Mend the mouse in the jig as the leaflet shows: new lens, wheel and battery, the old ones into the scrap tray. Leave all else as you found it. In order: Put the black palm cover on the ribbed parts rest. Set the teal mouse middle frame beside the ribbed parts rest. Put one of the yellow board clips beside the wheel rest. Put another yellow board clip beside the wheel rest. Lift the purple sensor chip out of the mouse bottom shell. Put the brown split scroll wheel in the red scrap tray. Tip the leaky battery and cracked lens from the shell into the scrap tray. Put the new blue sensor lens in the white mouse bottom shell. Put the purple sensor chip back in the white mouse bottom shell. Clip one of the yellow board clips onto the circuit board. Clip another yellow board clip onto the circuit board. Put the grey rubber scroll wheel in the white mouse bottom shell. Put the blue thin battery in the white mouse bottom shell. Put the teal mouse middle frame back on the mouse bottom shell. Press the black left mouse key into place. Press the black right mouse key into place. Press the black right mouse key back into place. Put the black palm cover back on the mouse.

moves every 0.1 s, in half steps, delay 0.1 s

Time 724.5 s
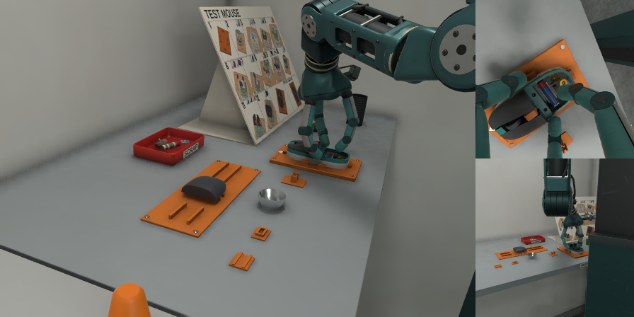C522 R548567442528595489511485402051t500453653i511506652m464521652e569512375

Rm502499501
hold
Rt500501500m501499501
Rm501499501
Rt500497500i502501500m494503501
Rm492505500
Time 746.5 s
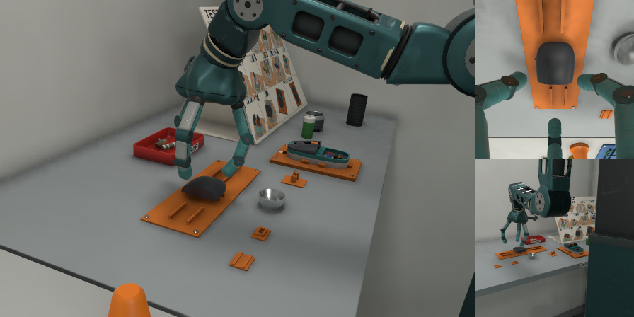C522 R489563396493598484562492422072t500454653i534520654m460523653e566512371

hold
hold
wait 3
Rt500498500i506503499m490506500
Ri505503499
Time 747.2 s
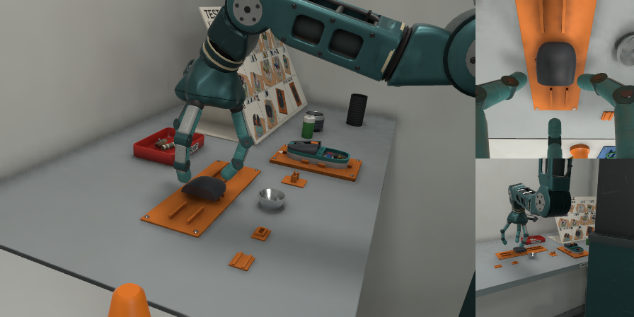C522 R489564396493598484562492422072t500454653i535520654m459523653e567512371

Ri505503499m490506500
Ri504502499m490506499
Rm492505499
Rm493504500
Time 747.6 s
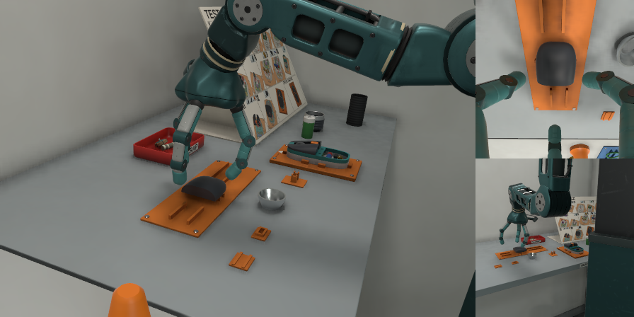C522 R489564396493598484562492422088t500452653i541523653m446531652e567512371

hold
Rm496502500
Rm497502500
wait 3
R502508501
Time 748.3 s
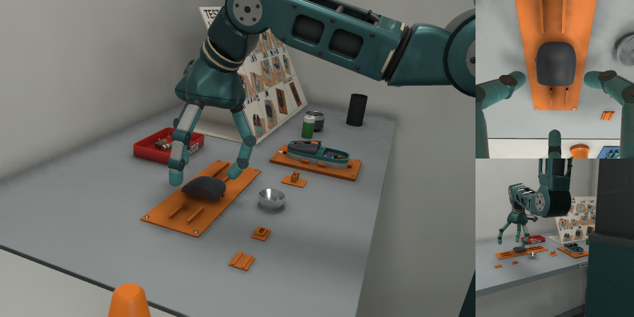C522 R489564396493598484562492422095t500452653i542524652m439535652e567512371

R502518501500502500500
R502520501
R502518501500502500500
R503518499501502498500
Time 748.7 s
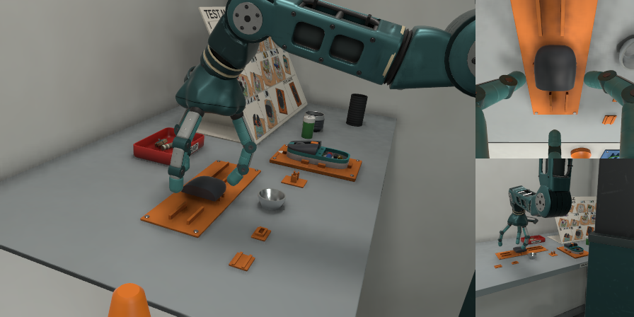C522 R489567396493598484561492421095t500452653i542524652m439535652e567512371

R500516500501502498500
R497514501500502500500
R499512502
R500510500
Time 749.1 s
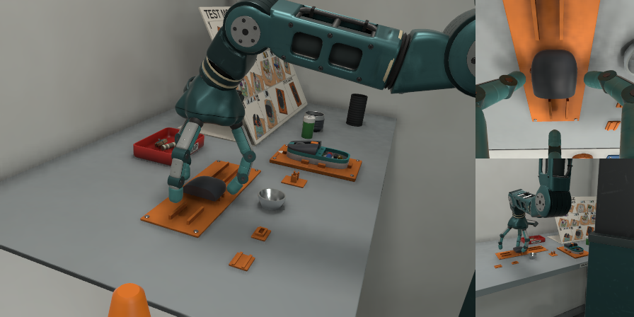C522 R489570396493599484560491420095t500452653i542524652m439535652e567512371

R501508498
hold
hold
hold
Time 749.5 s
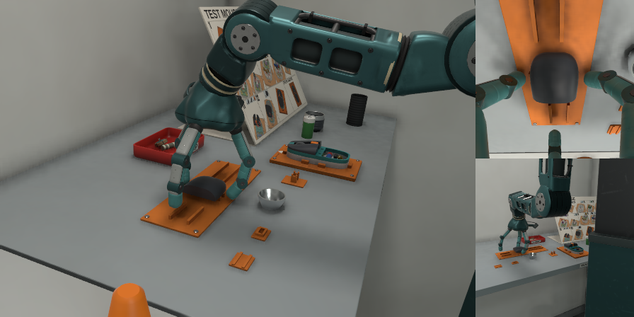C522 R489572396493599484560491420095t500452653i542524652m439535652e567512371

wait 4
Rt500507500i493496500
hold
Rt500506500i493496500
Ri495497500
Ri496498500
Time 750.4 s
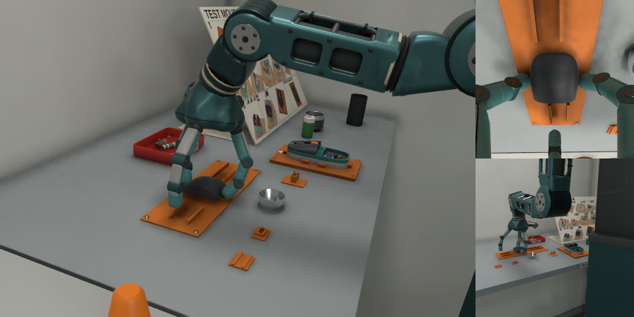C522 R489572396493599484560491420085t500459653i535520652m439535652e567512371

Rt500501500i497498500
Rt500502500i496497500
Rt500503499i495497499
Rt500504499i494496499
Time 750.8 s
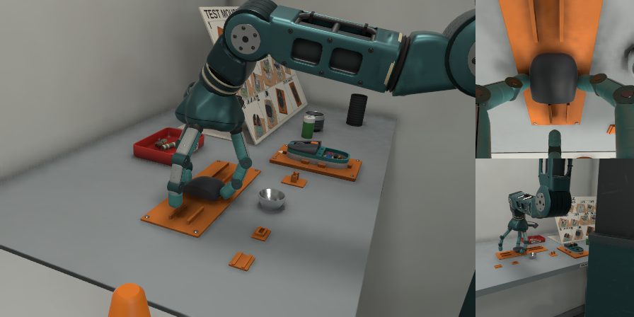C522 R489572396493599484560491420083t500459653i533519653m439535652e567512371

Rt500505499i494496499
Rt500505499i494496498
Rt500506499
hold
R500498500
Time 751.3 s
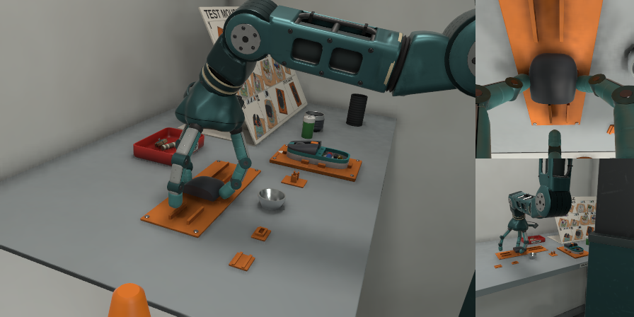C522 R489572396493599484560491420082t500459652i532518653m439535652e567512371

R500496500
R500492500
R502488501
R500486500
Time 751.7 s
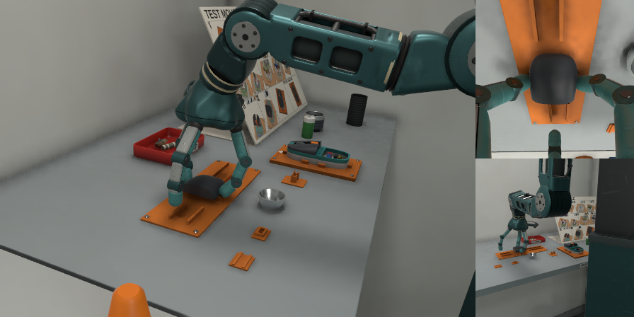C522 R489571396493599484559491420082t500459652i532518652m439535652e567512371

R500486500
hold
hold
hold
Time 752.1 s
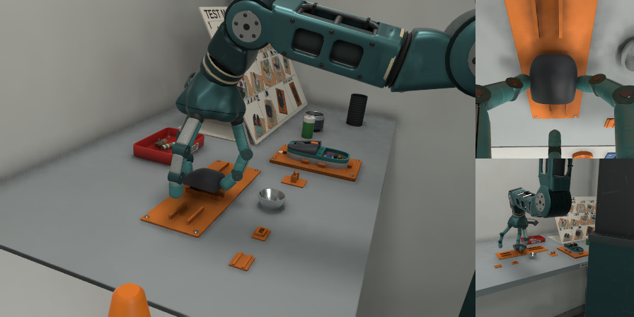C522 R489568396493599484560491420082t500459652i532518652m439535652e567512371

hold
hold
R503484503
R509470505500502500500
R518468510500508500500
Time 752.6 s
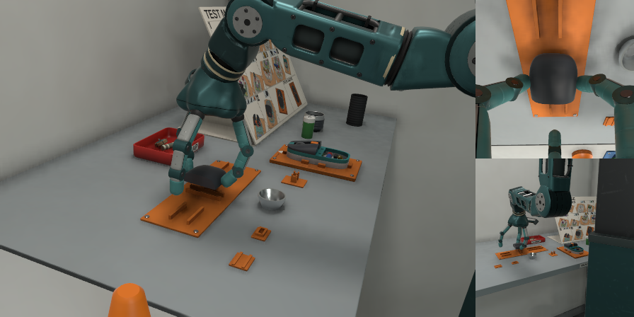C522 R490566396493599484559492420082t500459652i532518652m439535652e567512371

R526470517500516500500
R534472526500526500500
R539474530500530500500
R542478533500532500500
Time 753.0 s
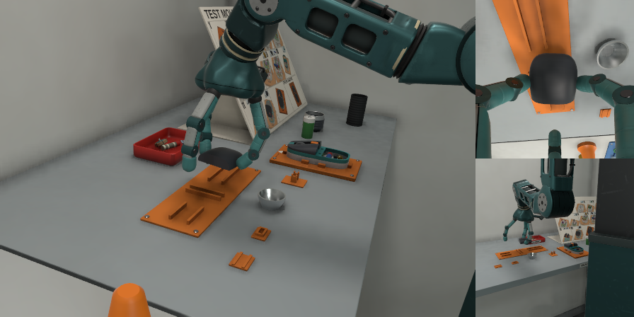C522 R496560401490598485547492412082t500459652i532518652m439535652e570512370

R546480534498532499500
R548484533499532497500
R552486534501532498500
R553486537500532500500
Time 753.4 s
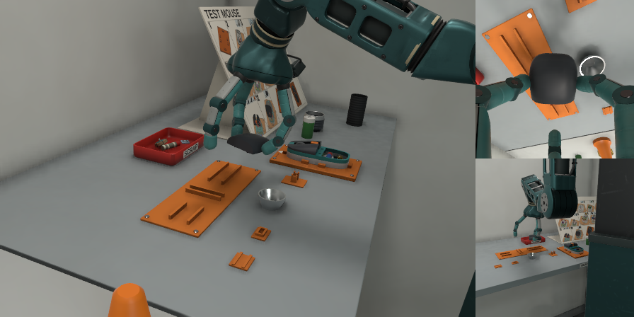C522 R506555408487598487524491403082t500459652i532518652m439535652e574512369

R554488541500532500500
R553494543501532498500
R553498543501532498500
R552498540501532498500
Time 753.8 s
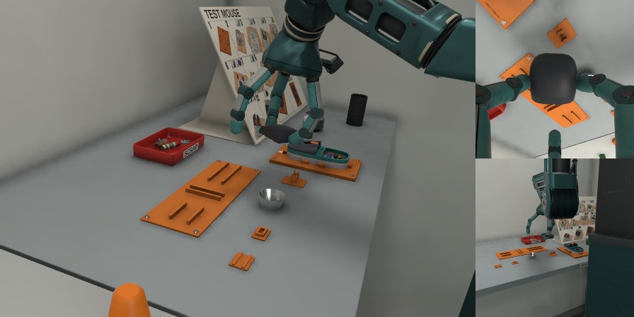C522 R518553417484598491500491400082t500459652i532518652m439535652e577512366

R551498538501532498500
R549500537503532499500
R547502537500532500500
R543504535500530500500
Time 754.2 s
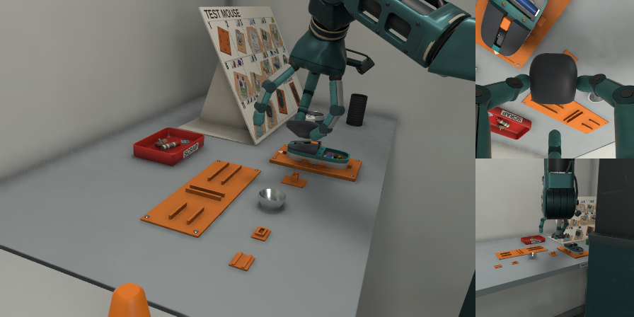C522 R529553426483598495476491403082t500459652i532518652m439535652e577512364

R539504534501532498500
R534506530501532498500
R530506529501532498500
R527510526501532498500
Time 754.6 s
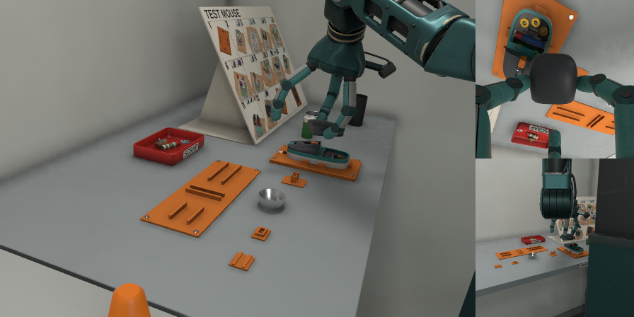C522 R537554433482598499453490412082t500459652i532518652m439535652e575512365

R523512525500532500500
R520514521500532500500
R517514518501530498500
R514516515501526498500
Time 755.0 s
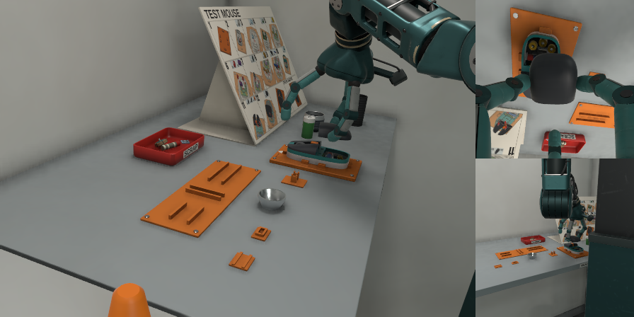C522 R542557438482598503433490426082t500459652i532518652m439535652e573512367

R510516514500520500500
R509516511500512500500
R508516509
R506516508
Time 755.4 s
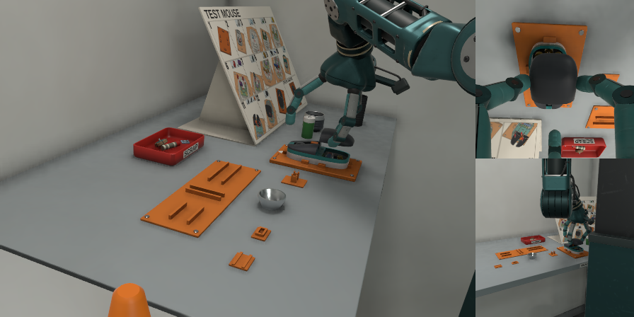C522 R544561441483598505424490435082t500459652i532518652m439535652e572513369

R502516507
R499516504
R499514502
R500508500
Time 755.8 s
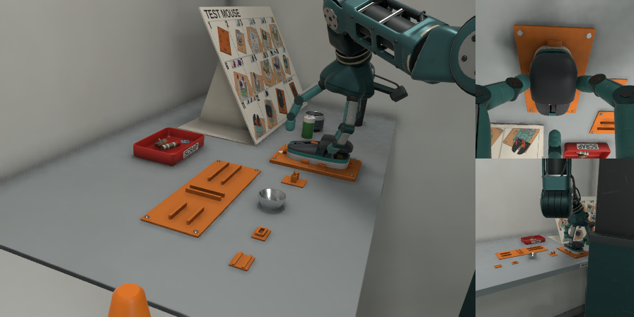C522 R545564443483598505425490435082t500459652i532518652m439535652e572513370

hold
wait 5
R498502499
R497502501
R497502503
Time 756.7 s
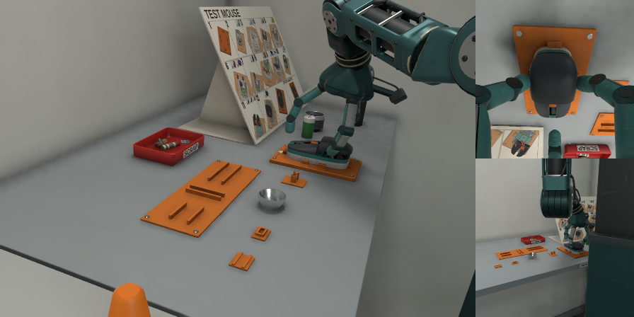C522 R545565443483598505425491435082t500459652i532518652m439535652e572513370

R497504503
R497504501
hold
R498500499
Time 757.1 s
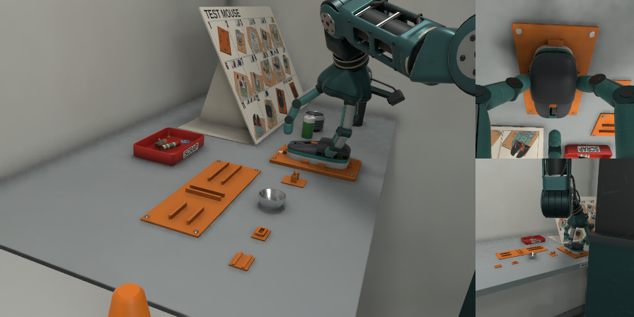C522 R544566443483598505425491435082t500459652i532518652m439535652e572513370

hold
R500500500
hold
hold
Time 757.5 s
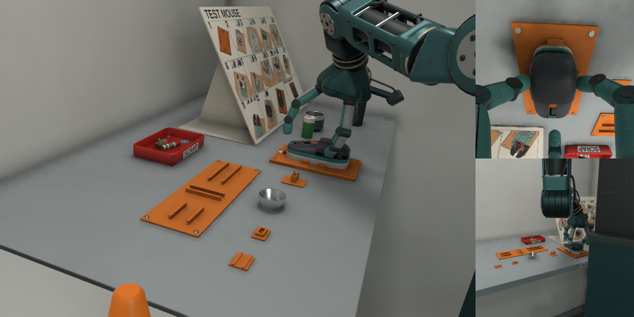C522 R544566443483598505425491435082t500459652i532518652m439535652e572513370

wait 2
R500502500
hold
R500504500
R500504500
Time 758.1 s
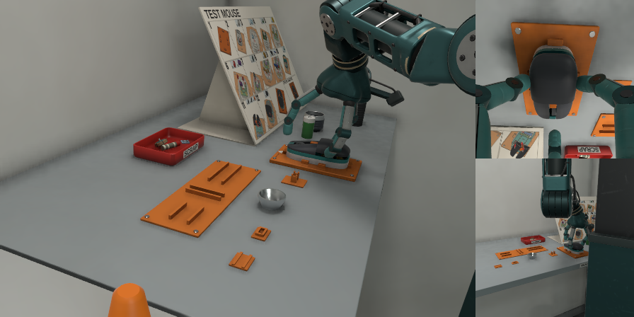C522 R544566443483598505425491435082t500459652i532518652m439535652e572513370

hold
R500502500
R498502499
R498502499
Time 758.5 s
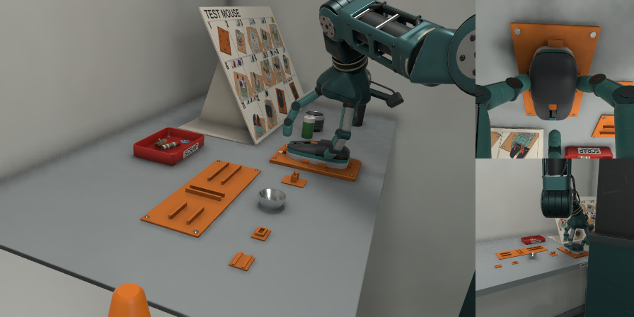C522 R544567443483598505425490435082t500459652i532518652m439535652e572513370

hold
hold
hold
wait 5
R501502498
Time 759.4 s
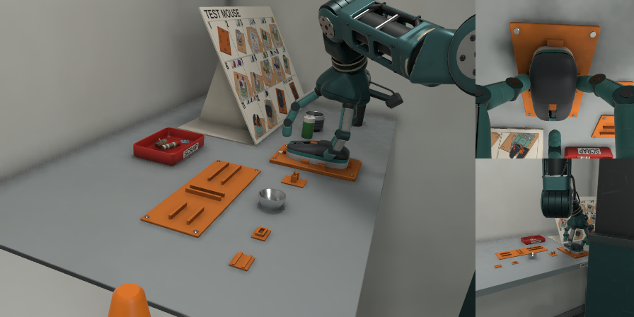C522 R544567443483598505425491435082t500459652i532518652m439535652e572513370

R501504498
hold
R500504500
hold
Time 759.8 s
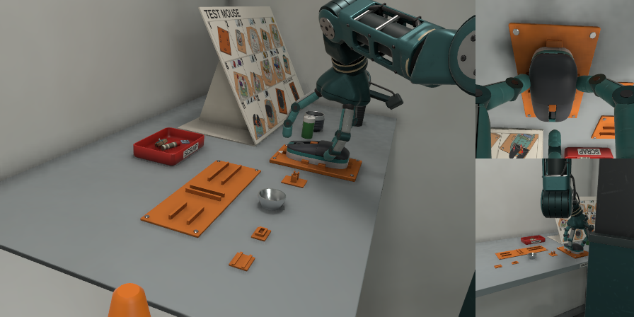C522 R544568443483598506425491435082t500459652i532518652m439535652e572513370

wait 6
Rt500500501i501500500
Rt500500501
Rt500501500
Rt500502499i499500501
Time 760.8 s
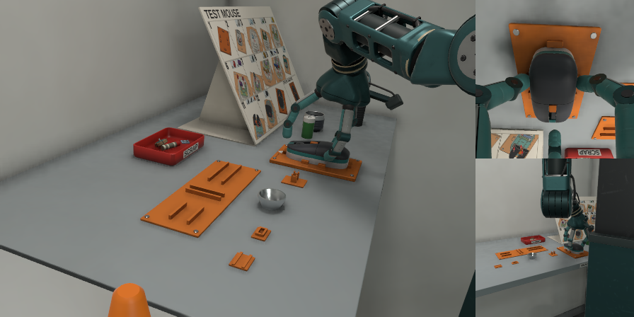C522 R544568443483598506425491435084t500458653i533519652m439535652e572513370

Rt500494499i507504500
Rt500489499i508504500
Rt500486500
Rt500496500i504502500
Rt500504500i501501500
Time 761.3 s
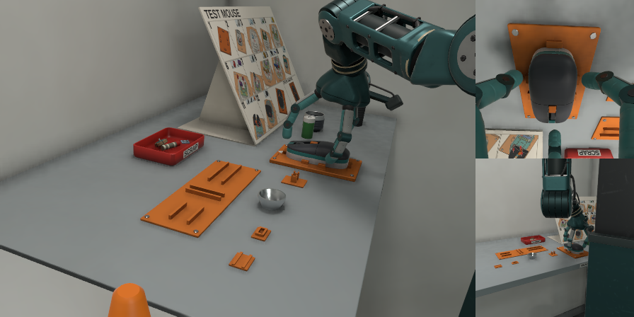C522 R544568443483598505425491435097t500446652i540523653m439535652e572513370

Rt500507500
Rt500505500
hold
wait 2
R500492500
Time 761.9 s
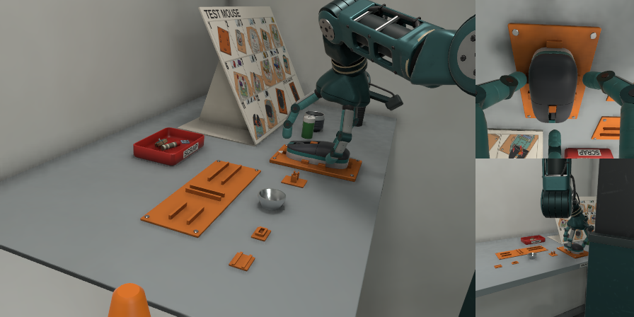C522 R544568443483598505425491435093t500453652i540523653m439535652e572513370

R500484500
R500478500
R501476503
R501476511
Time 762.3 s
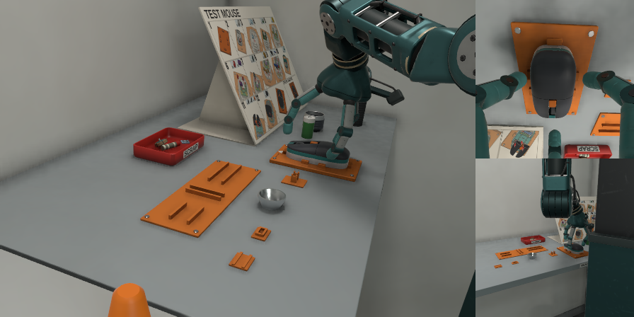C522 R544565443483598505425491435093t500453652i540523653m439535652e572513370

R500478519
R499486529
R499494535
R501500534
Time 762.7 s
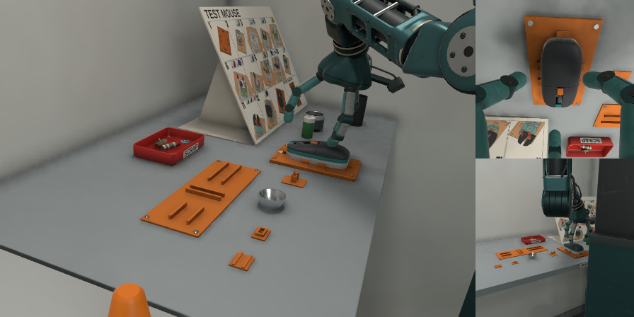C522 R544561447483598505425490435093t500453652i540523653m439535652e570512374

R501504528
R500506519
R499506508
R499504502
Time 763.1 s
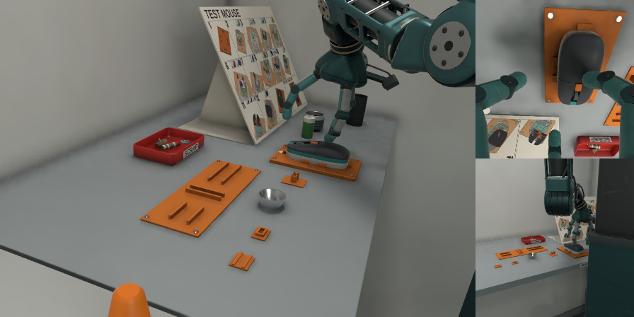C522 R544561453483598505425490435093t500453652i540523653m439535652e568512379

R500502500
hold
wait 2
R499502502
R497504501
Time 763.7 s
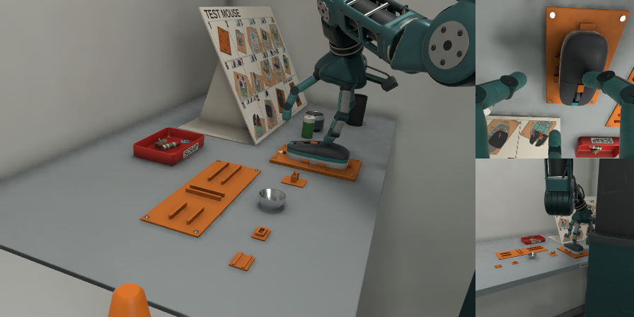C522 R544562453483598505425491435093t500453652i540523653m439535652e568512379

R497506501
R500506500
R500508500i499499500
R499510502
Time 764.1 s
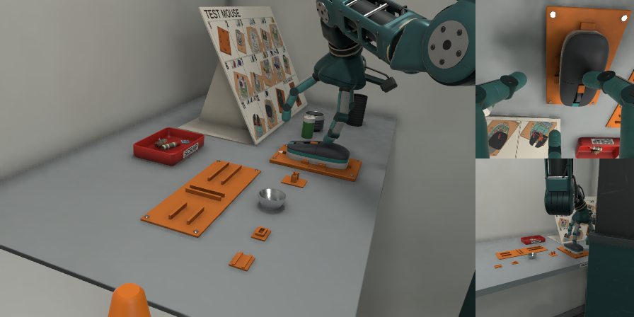C522 R544563454483598505425490435093t500453652i540523652m439535652e567512379

R499510502
R500512500
hold
R500512500
hold
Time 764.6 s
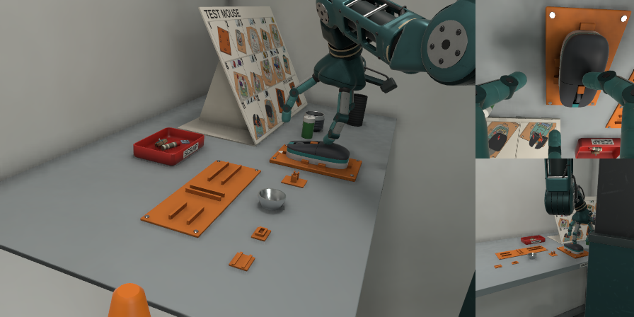C522 R544563453483598504425490435093t500453652i540523651m439535652e567512380

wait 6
R499504502i500500501
R500498500
R499494497
R499490491
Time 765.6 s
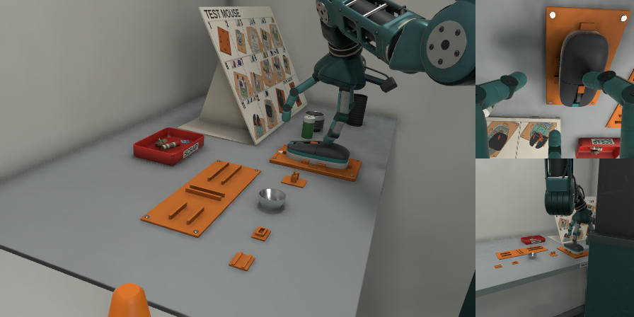C522 R544563454483598505425490435093t500453652i540523652m439535652e567512380

R500488481
R501490471
R501496465
R499502464
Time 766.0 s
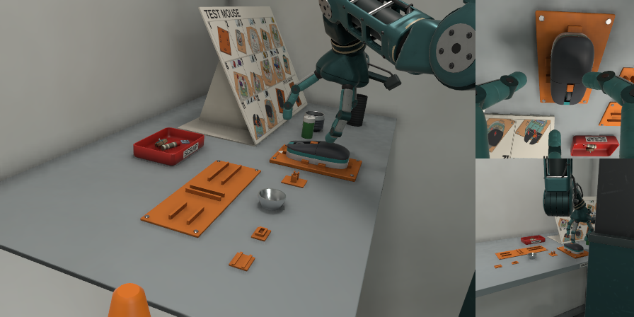C522 R544560449483598506425491435093t500453652i540523652m439535652e569512376

R499512472
R497518482
R499524491
R499524497
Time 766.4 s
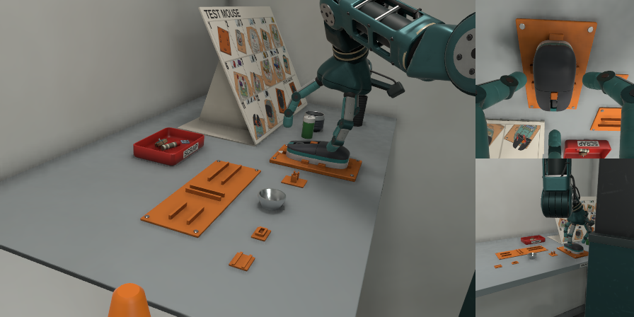C522 R543563443483598506425491435093t500453652i540523652m439535652e571512371

R500520500
R500516500
R500510500
R500506500
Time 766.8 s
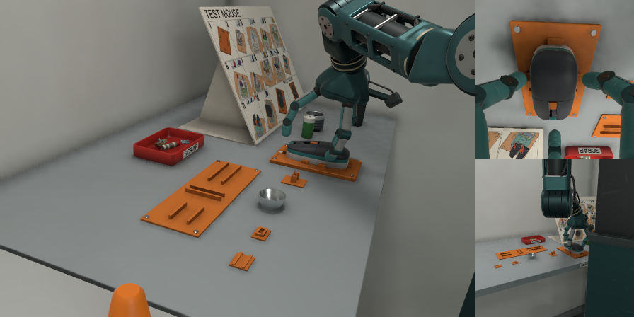C522 R543567443483598505425490435093t500453652i540523652m439535652e571513371

hold
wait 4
Rt500506500i494497501
hold
Ri494496500
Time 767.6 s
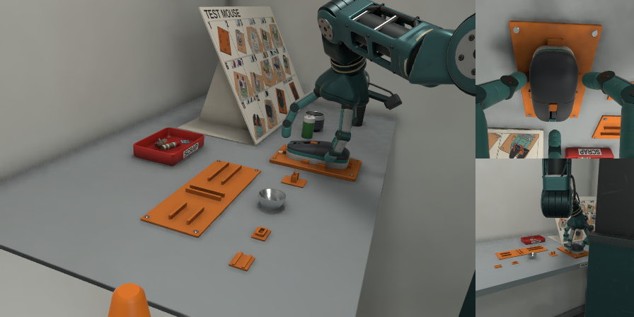C522 R543568443483598505425491435091t500454652i539523652m439535652e571513371

Ri495497500
Rt500502500i497498500
Rt500503500i496498500
Rt500504499i495497499
Rt500504499i493496499
Rt500504499i492495498
Rt500504499i491495498
hold
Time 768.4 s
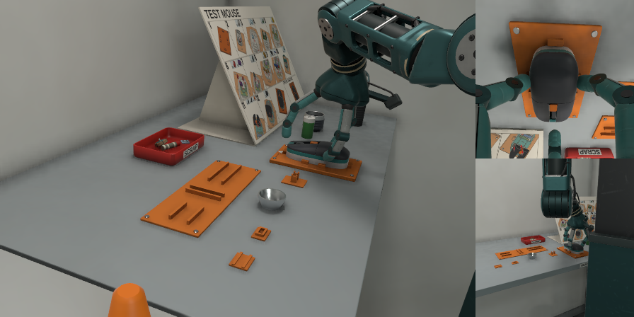C522 R544568443483598505425490435083t500459652i532519653m439535652e571513371

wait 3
R500498500
R500496500
R500496500
hold
R500498500
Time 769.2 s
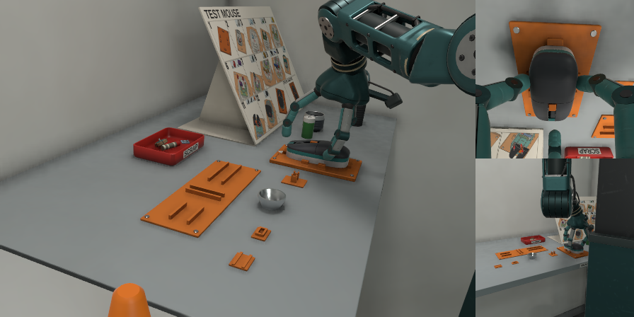C522 R543567443483598505425490435082t500459652i532518653m439535652e571513371

hold
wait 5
R500500500
R499502502
R499504502
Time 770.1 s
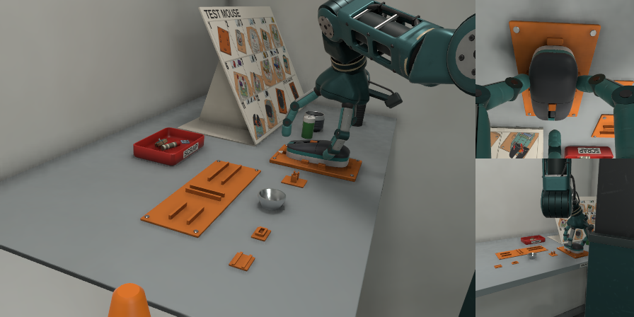C522 R543567443483598505425490435082t500459652i532518653m439535652e571513371

hold
R499502502
hold
R499502502
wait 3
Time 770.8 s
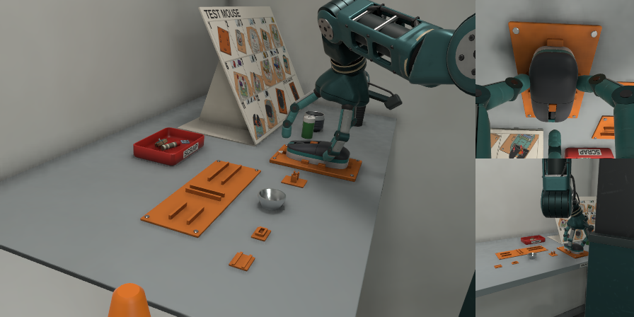C522 R544568443483598505425491435082t500459652i532518653m439535652e571512371

hold
Rt500486500i509505501
Rt500484501i510506501
Rt500483501
Rt500490499i509505500
Rt500498499i507504499
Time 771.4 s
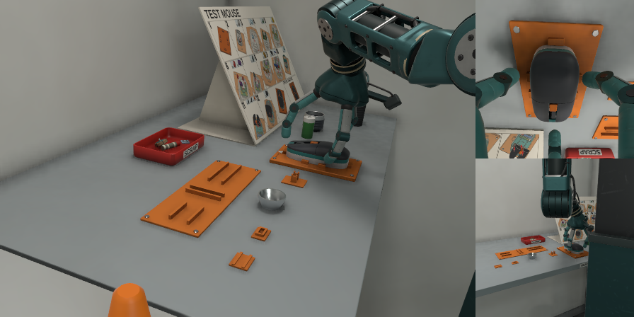C522 R543568444483598505425491435101t500442653i541524654m439535652e571513371

Rt500502499i506504499
Rt500504500
hold
hold
hold
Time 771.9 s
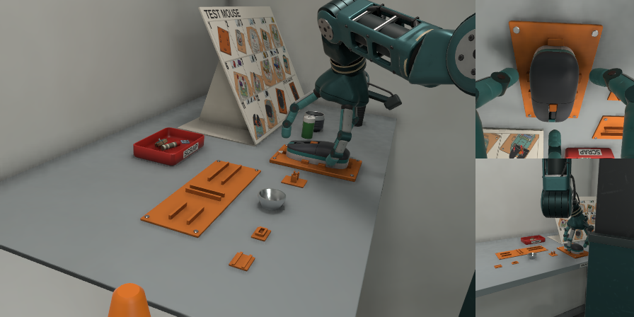C522 R543568443483598505425491435105t500444652i548528653m439535652e571513371

R499474497t500489500i510506500m503498500
R497448497t500483500i515509500m498501500
R494440494502498501500t500480500i518510499m493504500
R490442492502492501500t500482500i517510499m488507500
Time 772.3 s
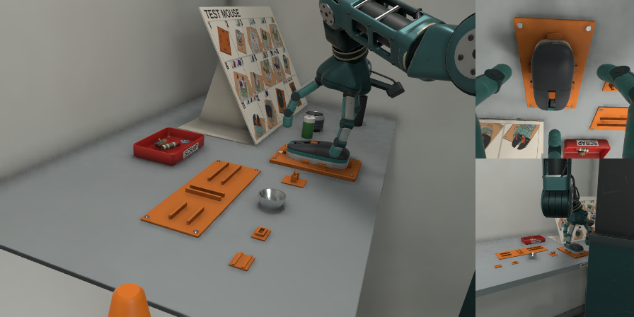C522 R543561443483598506425491435122t500431653i559534653m439535653e571512371

R487446487503484499500t500490501m490506500
R485450487504478499500t500494500
R487454483504476499500t500496499
R487456481504476499500t500498499
